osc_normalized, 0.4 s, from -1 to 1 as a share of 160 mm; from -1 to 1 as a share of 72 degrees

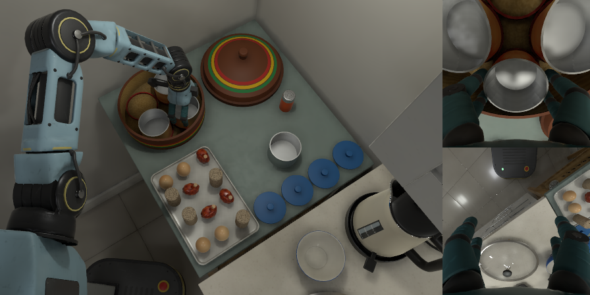R 348 17 1098, 0 0 -100, 0 100 0, 112, tips 19 -66 131, 19 66 131, -19 66 131, -19 -66 131. L 227 618 910, 0 0 -100, 15 99 0, 83, tips 19 49 131, 19 -50 131, -19 -51 131, -19 49 131. Base. Camera 382 92 1898, -3 38 -93, 100 8 0

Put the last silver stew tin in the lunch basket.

[0.000, 0.000, 0.000, 0.000, 0.000, 0.000, -1.00, 0.000, 0.000, 0.000, 0.000, 0.000, 0.000, 0.000, 0.000, 0.000, 0.000, 0.000, 0.000, 0.058, -0.018, 0.232, 0.000, 0.000, 0.000, -0.76, 0.000, 0.036, 0.001, 0.000, -0.038, 0.001, 0.000, -0.028, 0.001, 0.000, 0.038, 0.000, 0.000, 0.000, 0.000]
